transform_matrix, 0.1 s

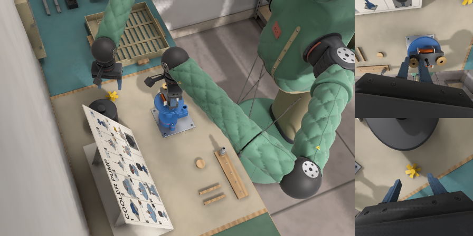R 871 -56 74, 0 0 -100, 92 -38 0, 68. L 688 160 191, 0 0 -100, -25 -97 0, 23. Base. Camera 986 878 1306, -22 -49 -85, -94 34 5
right matrix: 0.384 0.923 0.002 0.871 0.923 -0.384 -0.004 -0.056 -0.003 0.004 -1.000 0.074; gripper: 0.068
left matrix: 0.968 -0.253 0.003 0.688 -0.253 -0.968 -0.002 0.160 0.003 0.001 -1.000 0.191; gripper: 0.023
base: 0.000 0.000 0.000

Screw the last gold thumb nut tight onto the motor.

right matrix: 0.384 0.923 0.003 0.871 0.923 -0.384 -0.004 -0.056 -0.003 0.004 -1.000 0.074
left matrix: 0.736 -0.677 0.005 0.687 -0.677 -0.736 0.004 0.161 0.001 -0.006 -1.000 0.191; gripper: 0.016
